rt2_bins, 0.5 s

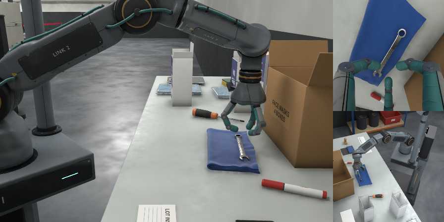R 413 550 62, 0 0 -100, 77 64 0, 37, tips 0 -27 133, 23 13 132, -23 13 132. Camera 850 -160 380, -70 65 -30, 68 74 0

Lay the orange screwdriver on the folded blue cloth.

0 128 128 135 128 128 128 183 128 126 130 129 130 130 126 129 129
